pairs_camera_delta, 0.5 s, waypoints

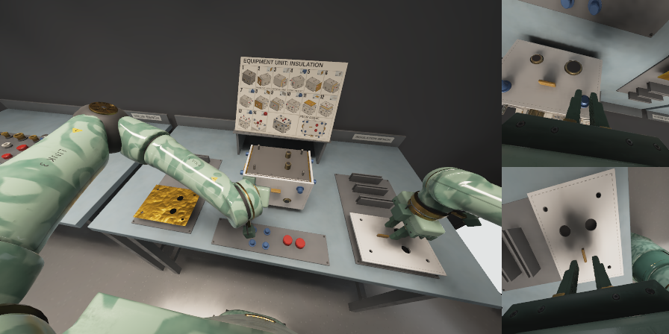R 422 188 497, 1 70 71, -17 71 -69, 26. L 3 71 527, 12 1 99, -99 -12 12, 15. Base. Camera 574, 0 -70 -71

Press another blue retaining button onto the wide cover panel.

R: position x=+0 y=+1 z=+0 rotation rx=+0.0 ry=-0.1 rz=-0.3 | L: position x=+2 y=-9 z=+9 rotation rx=+0.5 ry=+0.4 rz=-0.3 grip=-15 | base forward=+0 left=+0 turn_left=+0.0
